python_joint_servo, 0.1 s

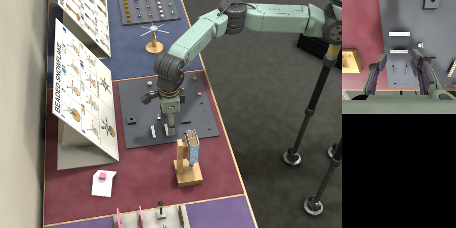R joints 17 93 -83 67 -90 97 50, 835 180 48, 0 0 -100, 0 -100 0, 60. Torso joints 617. Base. Camera 980 1059 1110, -11 -65 -75, -98 17 0
arm.servo_j([0.298, 1.618, -1.454, 1.176, -1.578, 1.698, 0.880])
arm.gripper.move(0.060)
torso.move(0.617)
base.move(0.000, 0.000, 0.000)

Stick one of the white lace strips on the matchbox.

arm.servo_j([0.298, 1.616, -1.452, 1.166, -1.575, 1.696, 0.872])
